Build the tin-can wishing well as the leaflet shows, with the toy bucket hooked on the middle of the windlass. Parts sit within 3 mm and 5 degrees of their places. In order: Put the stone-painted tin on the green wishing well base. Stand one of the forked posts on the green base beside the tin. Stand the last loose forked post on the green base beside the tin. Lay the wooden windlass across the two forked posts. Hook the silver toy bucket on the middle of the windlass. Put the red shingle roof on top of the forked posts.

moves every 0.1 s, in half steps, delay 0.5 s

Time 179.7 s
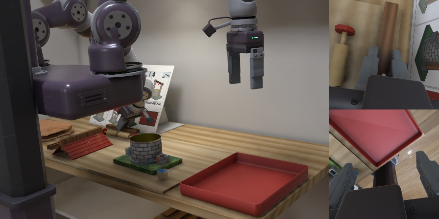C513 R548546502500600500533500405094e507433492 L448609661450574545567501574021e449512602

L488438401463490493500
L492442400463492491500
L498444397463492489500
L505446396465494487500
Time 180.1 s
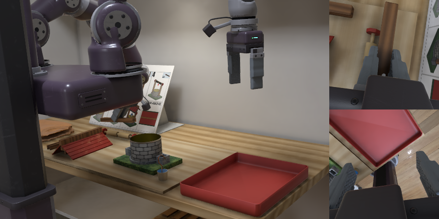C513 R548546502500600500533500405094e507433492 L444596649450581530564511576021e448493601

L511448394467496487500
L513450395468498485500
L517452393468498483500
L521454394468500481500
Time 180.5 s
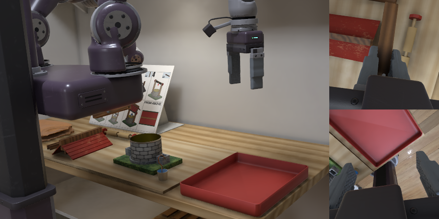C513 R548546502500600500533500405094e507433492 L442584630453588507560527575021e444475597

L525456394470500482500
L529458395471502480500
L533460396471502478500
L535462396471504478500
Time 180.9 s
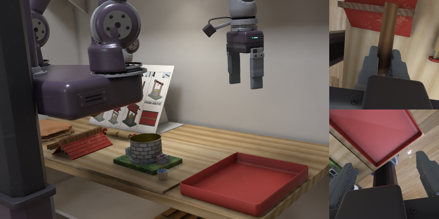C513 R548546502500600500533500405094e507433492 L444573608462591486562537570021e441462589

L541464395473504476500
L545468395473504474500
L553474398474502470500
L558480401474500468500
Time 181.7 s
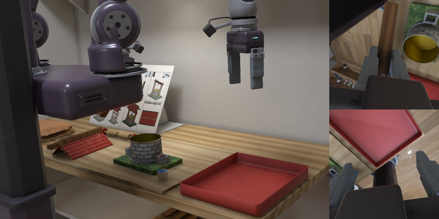C513 R548546502500600500533500405094e507433492 L458557565486587453576540551021e437447572

L576562509498462457500
L560572535503460464500
L539574542506468475500
L522566533506478485500
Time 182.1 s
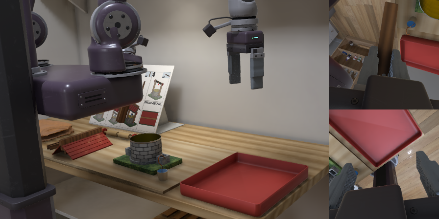C513 R548546502500600500533500405094e507433492 L472556546507579439584528547021e439449567

L507550519505486493500
L501534506
L498516502502498498500
L498504500
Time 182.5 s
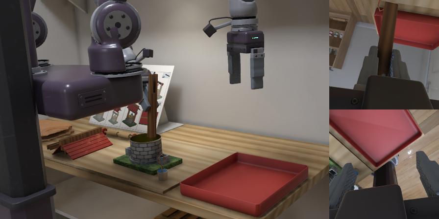C513 R548546502500600500533500405094e507433492 L488568545543569441576507564021e443463568

hold
hold
L498500500
L498504500
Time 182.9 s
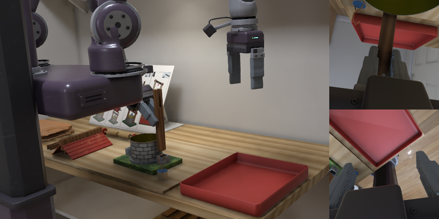C513 R548546502500600500533500405094e507433492 L492579549553567448570500572021e445473571

L500508498
L500510498500502500500
L500508498
L498506500
L496506499
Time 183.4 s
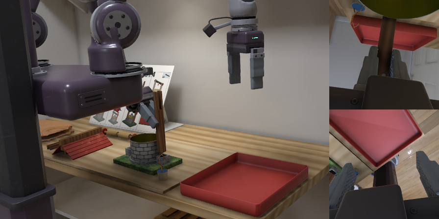C513 R548546502500600500533500405094e507433492 L492580549553567449569500572021e445474571

L496508501
L498508500
L498508500
L498508500
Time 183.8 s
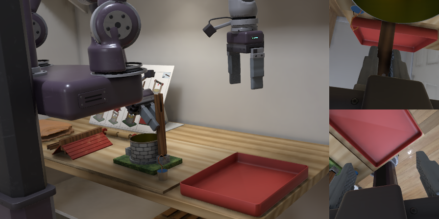C513 R548546502500600500533500405094e507433492 L492582549553567448570500571021e446476571

L498510500
L498508500
L498508500
L496508499
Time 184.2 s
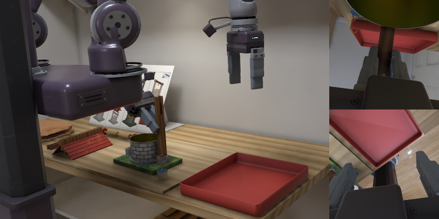C513 R548546502500600500533500405094e507433492 L492584549553567448570500571021e447478572

L496510499
L498508500
L498508500
hold
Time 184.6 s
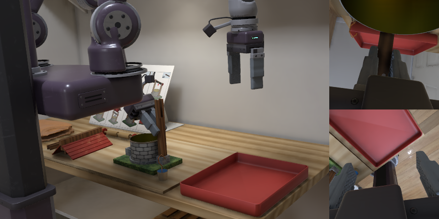C513 R548546502500600500533500405094e507433492 L492586549553567448570500571021e447480572

hold
hold
L498498500500500500500
hold
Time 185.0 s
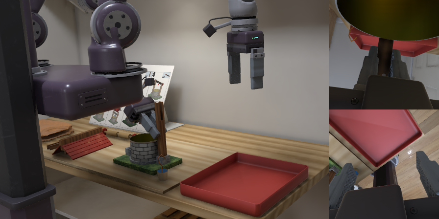C513 R548546502500600500533500405094e507433492 L492588549553567448570500571021e448482572

hold
hold
L498498500500500500517
hold
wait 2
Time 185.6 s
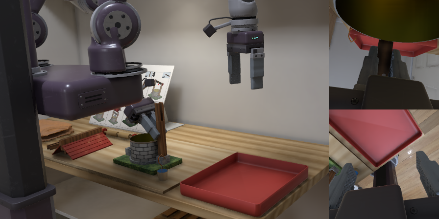C513 R548546502500600500533500405094e507433492 L492588549553567448570500571021e448482572

L496496501
L489488507
L482478514
L477468519
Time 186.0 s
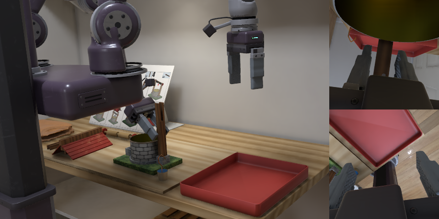C513 R548546502500600500533500405094e507433492 L492588549553567448570500571038e448482572

L475464521
L477468517
L484478512
L493488505
hold
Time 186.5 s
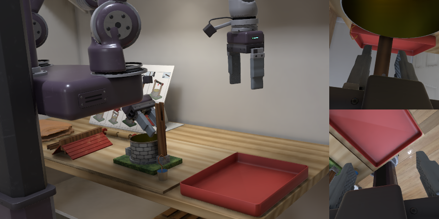C513 R548546502500600500533500405094e507433492 L491586550553567448570500571038e446480573

hold
hold
L489500505506506503500
L482502512509512507506
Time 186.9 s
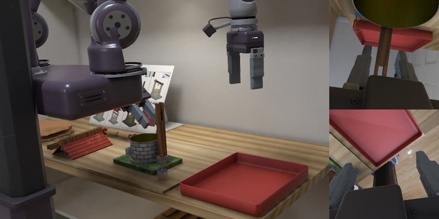C513 R548546502500600500533500405094e507433492 L486580554553567448570500571038e442474575

L471502522516520514500
L461504531522526519500
L445506547529534522500
L429510561535540523500
L419512573537542521500
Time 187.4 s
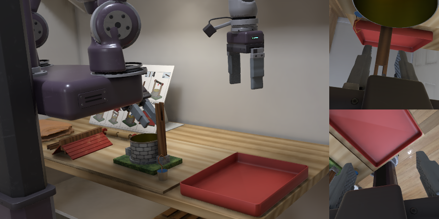C513 R548546502500600500533500405094e507433492 L486580554552568448571500570038e442473576

L414512579540540518500
L411514584540538516500
L409514586538538514500
L411514584537536511500
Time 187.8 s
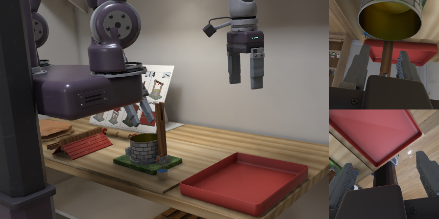C513 R548546502500600500533500405094e507433492 L478581561534581451583500556044e442468578

L413516585537534509500
L413516587537534507500
L415516585538534503500
L418518583538534501500
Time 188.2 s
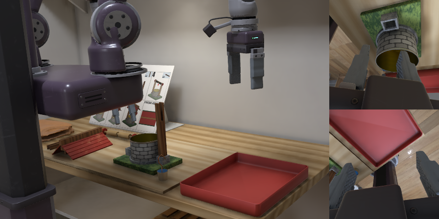C513 R548546502500600500533500405094e507433492 L461584577511594469595499531044e439463582

L418520581538534499500e461518573
L416522581539534497500e440530566
L418522583539536493500
L420522582542538492500
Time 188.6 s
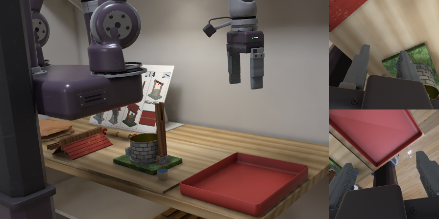C513 R548546502500600500533500405094e507433492 L443587595501600491600499506044e434461588

L424522580542538490500
L433524575540538485500
L444526567539538481500
L457524548535534481500
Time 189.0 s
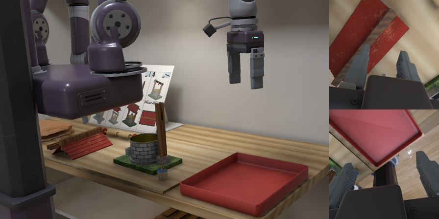C513 R548546502500600500533500405094e507433492 L427591613505599517598499481044e424464602

L469518534529530484500
L479512521520522487500
L488508512513514492500
L494504503507506495500
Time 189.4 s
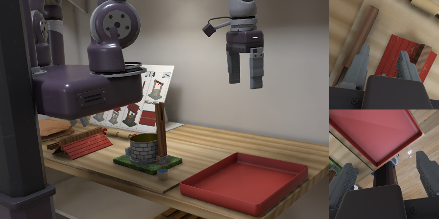C513 R548546502500600500533500405094e507433492 L413596630521589539589499455044e400475610

L498500500
L500498498502500500500
hold
hold
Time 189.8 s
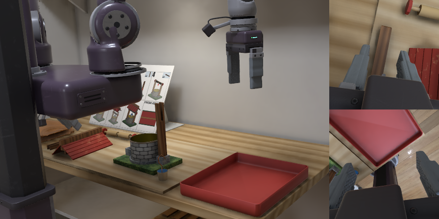C513 R547546502500600500533500405094e507433492 L406600638541577549577499436044e381487611

hold
hold
hold
L501498496
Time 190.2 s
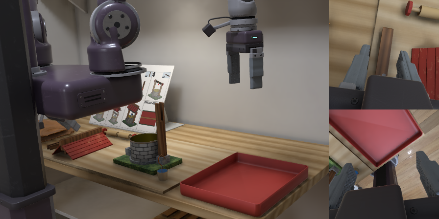C513 R548546502500600500533500405094e507433492 L405601639544574550575500434044e378489611

hold
L500498498
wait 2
L504512501
L506526501
L508536501
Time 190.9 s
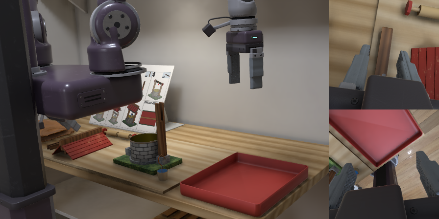C513 R548546502500600500533500405094e507433492 L405601639544574551575500434044e379489611

L508536503
L506532503
L502524500
L500512500
hold
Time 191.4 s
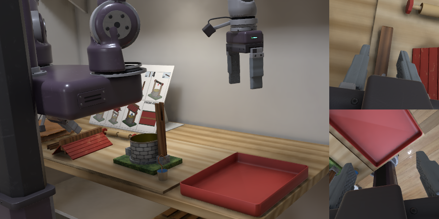C513 R548546502500600500533500405094e507433492 L406605639544574550575500434044e379492612

hold
L500498498500500500460
L500498498500500500460
L500498498500500500468
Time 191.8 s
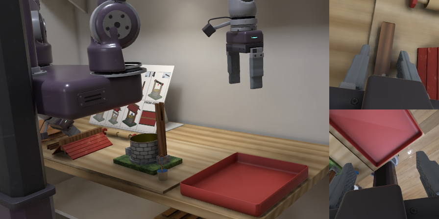C513 R548546502500600500533500405094e507433492 L407611640544574550575500434044e380499613

hold
hold
hold
L498482498
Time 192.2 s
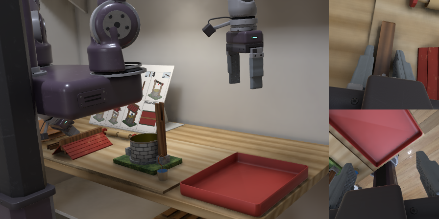C513 R548546502500600500533500405094e507433492 L408612640544574550575500434021e380499613

L501466496498498502500
L510452485491490507500
L522442473484480512500
L534438458475470517500
L544438446467464520500
L547442438463460521500
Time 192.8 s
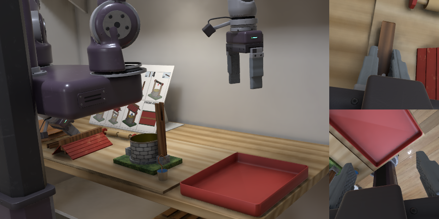C513 R548546502500600500533500405094e507433492 L407609640544574550575500434021e380498613

L548448434461458519500
L548454434458458514500
L548458432456460510500
L547466436458462508500
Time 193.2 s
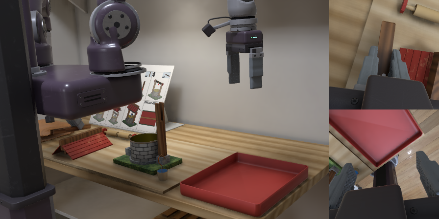C513 R547546502500600500533500405094e507433492 L412598634528584546585500448021e392482612

L545472440461464505500
L551478441460464500500
L555480437458462498500
L556484435456460496500
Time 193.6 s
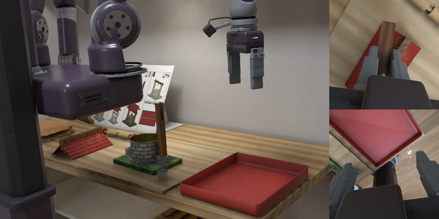C513 R548546502500600500533500405094e507433492 L422587621506597525597501475021e415464603

L556484435455458492500
L560488434455458488500
L562492434458458484500
L561498438458458482500
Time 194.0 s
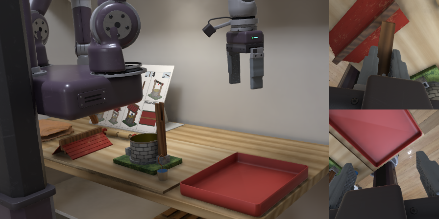C513 R548546502500600500533500405094e507433492 L432582608499600498600501502021e427455601

L563502440459458478500
L563506440461458474500
L563508440463458473500
L556516449469462475500
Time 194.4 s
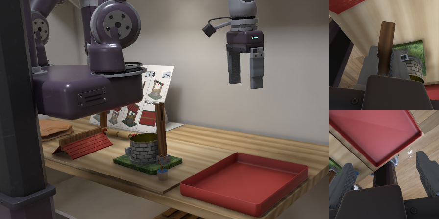C513 R548546502500600500533500405094e507433492 L444579594509595469595501531021e432456602

L544528462477470479500
L527532478486480484500
L512532490
L500522498
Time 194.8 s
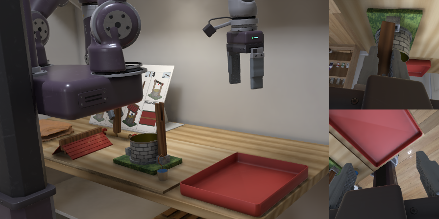C513 R548546502500600500533500405094e507433492 L457580581533580450582501557021e434463605

hold
L498502500
hold
hold
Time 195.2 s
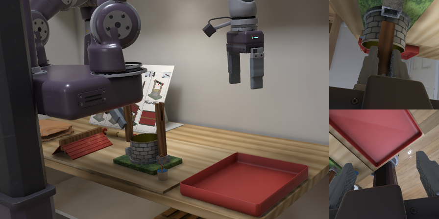C513 R548546502500600500533500405094e507433492 L466586574552567447571501571021e437477609

hold
hold
L496498499
hold
hold
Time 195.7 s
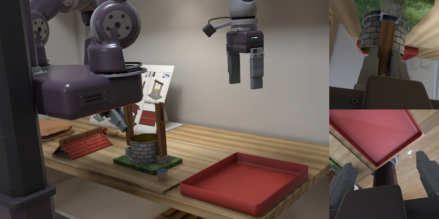C513 R548546502500600500533500405094e507433492 L466588575552567448570501571021e437480610

hold
L500502500
L500506500500498500500
L500510498
L500510498
L498508498
L498508500
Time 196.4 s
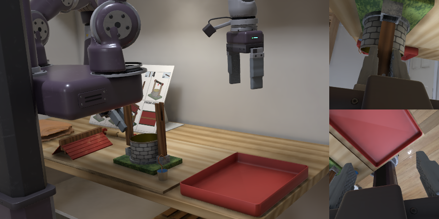C513 R548546502500600500533500405094e507433492 L465588575552567448570501571021e437480610

L498510500
L498510500
L498510498
L498510500
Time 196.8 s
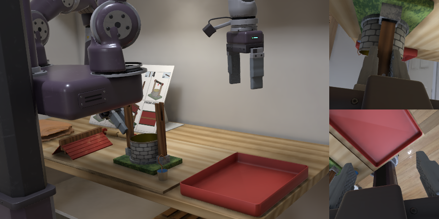C513 R548546502500600500533500405094e507433492 L466590575553567448570501572021e438482611

L498510500
L498510500
L498510500
L496510499
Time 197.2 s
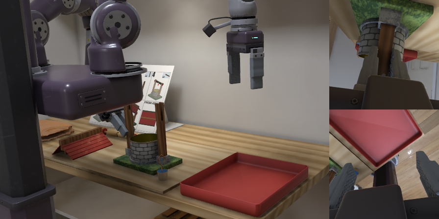C513 R548546502500600500533500405094e507433492 L466592575553567448570501572021e438485611

L496510499
L498506500
hold
hold
